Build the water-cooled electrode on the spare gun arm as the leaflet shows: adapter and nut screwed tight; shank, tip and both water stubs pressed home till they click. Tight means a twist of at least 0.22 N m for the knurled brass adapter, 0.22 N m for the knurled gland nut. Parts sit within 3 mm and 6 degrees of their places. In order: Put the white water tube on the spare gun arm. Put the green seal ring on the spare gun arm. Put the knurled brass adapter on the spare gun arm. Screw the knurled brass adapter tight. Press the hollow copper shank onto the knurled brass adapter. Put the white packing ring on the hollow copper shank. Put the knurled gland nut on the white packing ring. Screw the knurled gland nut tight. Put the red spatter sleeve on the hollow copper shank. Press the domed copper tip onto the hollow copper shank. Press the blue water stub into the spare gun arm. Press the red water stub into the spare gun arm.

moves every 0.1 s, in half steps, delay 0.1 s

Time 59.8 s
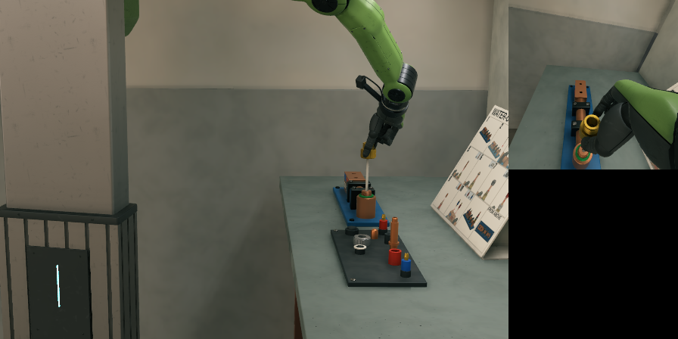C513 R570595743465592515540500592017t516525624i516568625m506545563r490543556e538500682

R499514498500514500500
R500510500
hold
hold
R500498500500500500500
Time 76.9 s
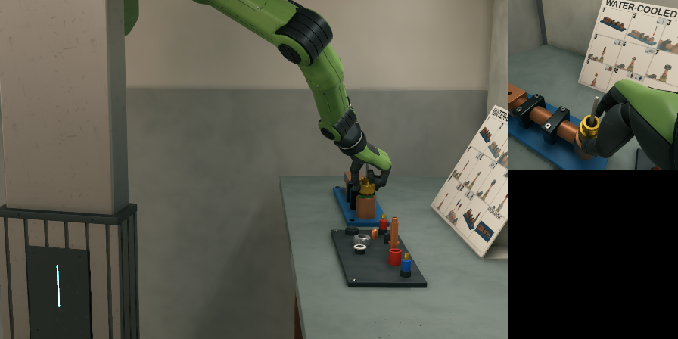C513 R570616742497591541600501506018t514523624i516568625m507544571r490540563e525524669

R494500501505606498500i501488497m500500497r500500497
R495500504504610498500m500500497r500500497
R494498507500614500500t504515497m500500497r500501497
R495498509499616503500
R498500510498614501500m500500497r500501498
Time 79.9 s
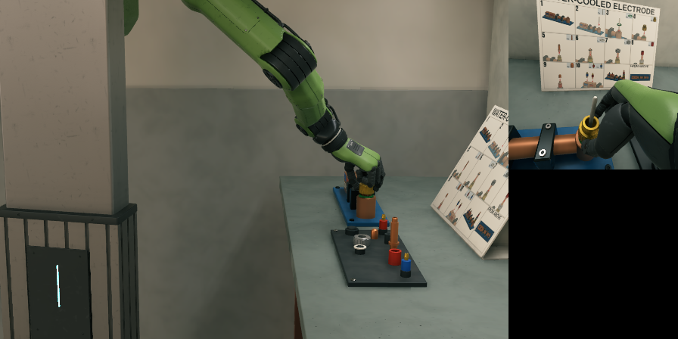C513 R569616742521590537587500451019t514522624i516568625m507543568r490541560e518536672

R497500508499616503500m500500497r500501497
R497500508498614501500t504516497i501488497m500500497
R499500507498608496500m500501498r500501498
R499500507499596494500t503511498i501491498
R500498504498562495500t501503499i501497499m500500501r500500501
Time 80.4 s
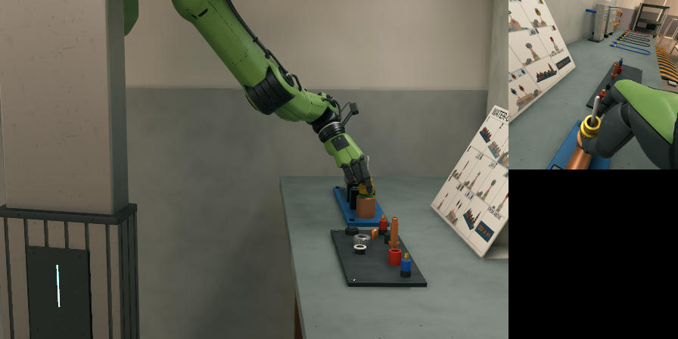C513 R569616743543590506513500401017t513523624i515568625m507544564r490542557e510553705

R501498502499528498500t500499500i501500500
Rt500497500i500501500
Rt500496500i500503500
hold
hold
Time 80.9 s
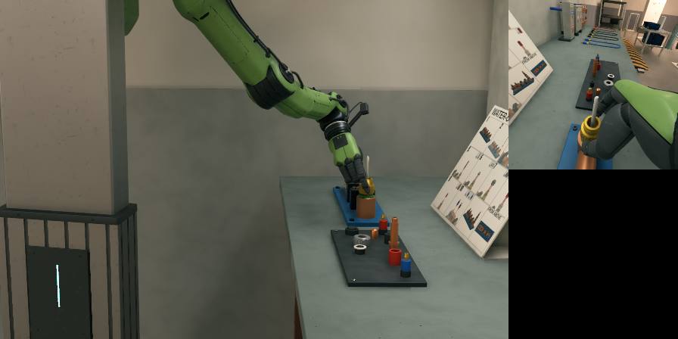C513 R569616743544589493484500401022t513520624i516571625m507544565r490542558e510552717

Rt501499500i500503500m500499504r500499503
Rm500500506r500499505
R497500499t502499501m500500506r500499506
Rm500500505r500499505
R498500501500500500500m500500504r500500503
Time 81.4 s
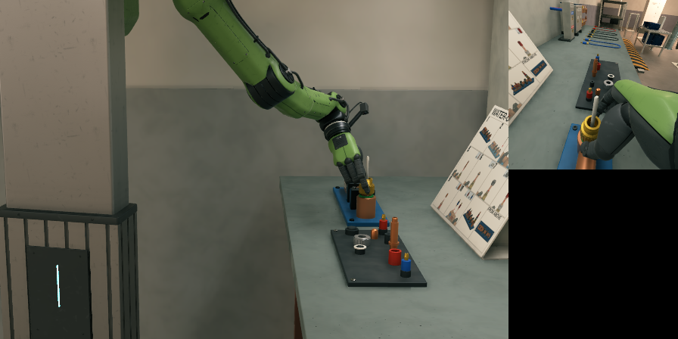C513 R569616743544589493484500401025t514519624i516575625m507543570r490540562e510552717

Rr500500502
hold
hold
R499498498501486502500
R498498496501466502500
R503498492500436504500
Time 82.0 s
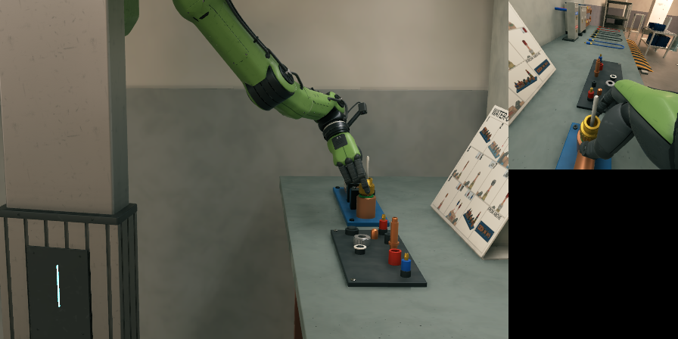C513 R569616743544590494488500401026t515518625i516575625m507543574r490540566e510553715

R505500491500408504500
R502500490499392503500
R503500492499388498500
R505502496501388497500
R506502499502390499500t500501500i499499500
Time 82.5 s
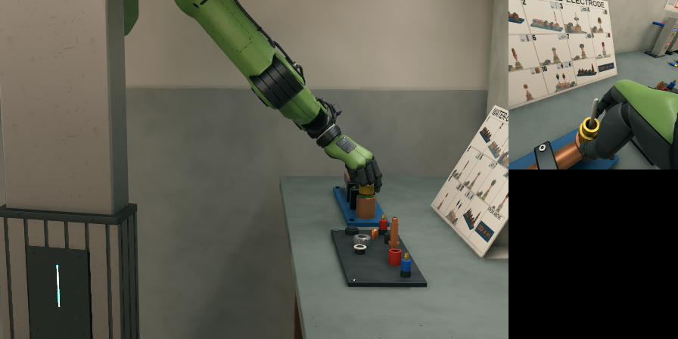C513 R569615742530591530572499431026t515518625i516575625m507543574r490540566e513547684

R506500499499392503500t501504500i500497500
R507500501495394502500t500502500i500499500
R508502503497402503500t500505500i500496500
R510500502503412503500t500505500i500496500
R506498499504442500500
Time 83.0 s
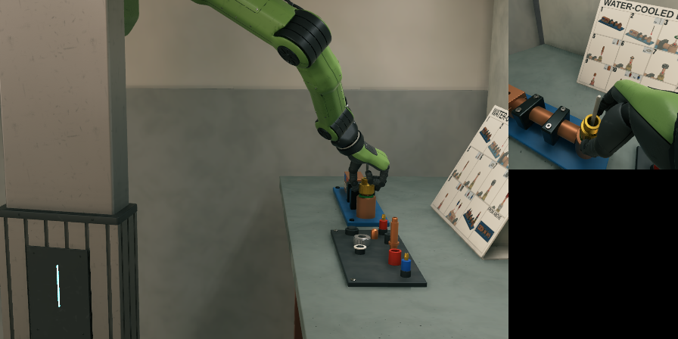C513 R569616743491591539598501520021t515522625i515572625m507543574r490540566e524525669

R504496498502482499500t500501500i500499500
R501500502498526501500t500506499i500494499m500500499r500500499
R496500502498566501500t500511497i501489497m500500497r500500497
R493498499499590498500t501515496i501487497
R493498499503600497500t503514496i502488497m500500497r500500497
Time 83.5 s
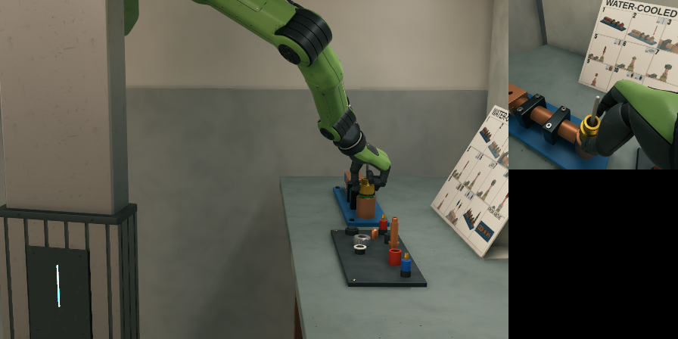C513 R569616742497591541600501506017t514524624i515569625m507543572r490540564e525524669

R494500501505606496500t503516496i502487497m500500497r500500497
R495500502502610499500m500500497
R494498505498614501500m500500497r500500497
R494498507499616503500
R497498508500614500500m500500497r500501497
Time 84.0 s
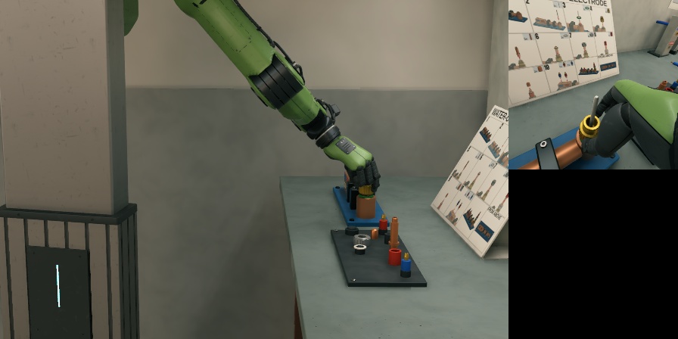C513 R569616743534591525558500419017t514524624i516568625m507543568r490540560e513547683

R499498507498606496500
R501498506499596494500t503512498i501490498m500500498
R500498504498564495500t501504499i500496499m500500501r500499501
Rt500499500i500501500m500500502
R501498497500494500500t500497500i500501500
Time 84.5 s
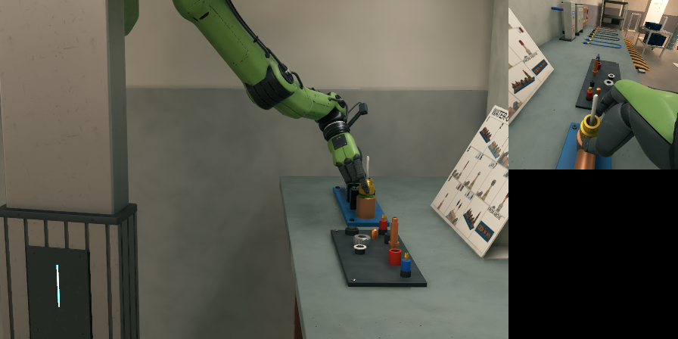C513 R568616743544589492484499401017t514524624i515570625m507543566r490541558e510552716

R501498493501472502500t500496500i500502500
R502500490502440504500t501496500i501503500
R503500492501408506500i500502500
R503500492499392503500t501498500i500502500m500500502r500500502
R505500491500386500500m500500504r500500504
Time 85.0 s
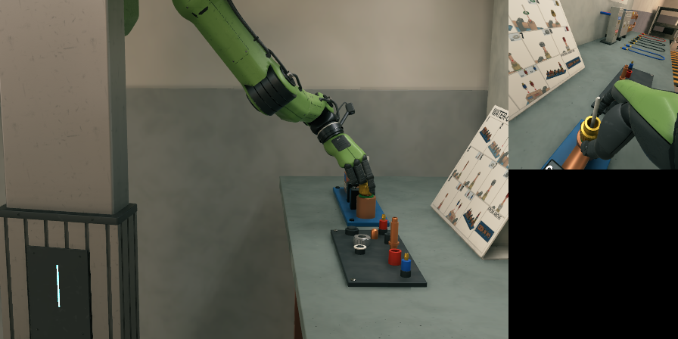C513 R569616743539591515535500406024t514519624i516573625m507543567r490540559e510553700

R506502493501386497500m500500505r500500505
R505502498502388499500t501500500i500499500m500500505r500500505
R504500500499392503500t501504500i500497500
R507500501495394502500t501509499i500492499m499500500r500501500
R510502502497400503500t500502500i499497500m500500501r500500501
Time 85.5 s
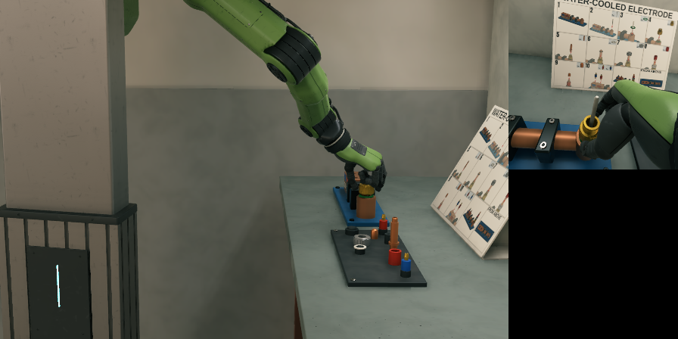C513 R569616742512591540596499473024t515519624i516573625m507543574r490540565e520533671

R510500502503410503500t500503500i500496500m500500501
R506498499504438500500m500500501
R504498498502476499500t500508499i501491498m500500498r500500498
R500500500498522501500t501513497i502487496m500500497r500500497
R496500502496564502500t500512497i502487496m500500497
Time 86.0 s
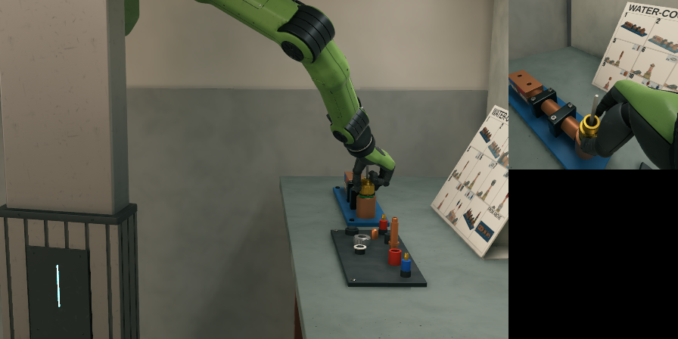C513 R570616742486591539594500535018t516523624i515569625m506543573r490540565e526522669

R493498499499588498500t501514497i502486497m500500497r500500497
R491498500503600497500i501487497m500500497r500500497
R492500501505606496500m500500497
R493500503502610499500m500500497r500500497
R494498505500614500500
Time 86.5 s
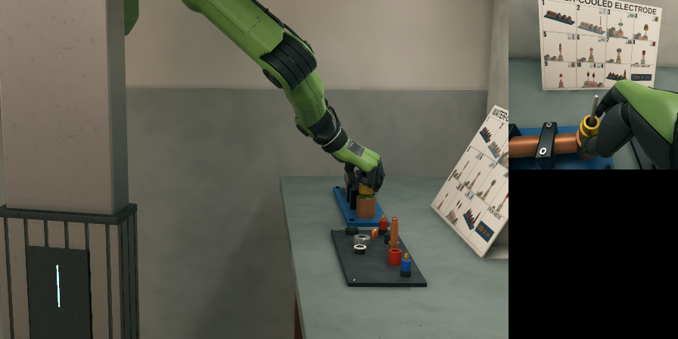C513 R569616742517590539592500461017t514523624i515568625m507543569r490540561e518536672

R496498506498616501500t502515497m500500497r500501497
R497498508498614501500
R499498507499608498500
R499500507499598494500t503513498i502489498m500501498r500501499
R500500504499566494500t501505499i500495499m500501500
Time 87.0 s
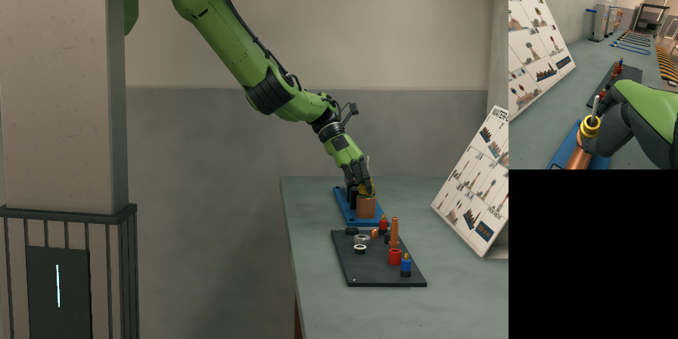C513 R569616743543590502504500400017t514524624i515569625m507543565r490541557e510553705

R501498502498530496500t500499500i500499500m500500501r500500501
Rt500497500i500501500r500499501
R501500497500502500500t500496500i500502500
Rt500496500i500503500
Rt501497500
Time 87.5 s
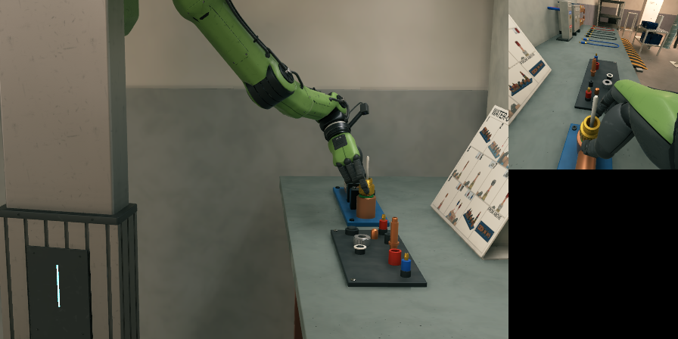C513 R569616743544589492482500402022t513520624i515571626m507544565r490541558e510552717

Ri500502500m500500501r500500501
Ri500502500m500500505r500499504
R499498498501488502500t501500500m500500506r500499506
R499498498499472503500m500500506r500500506
R503500492500442504500m500500504
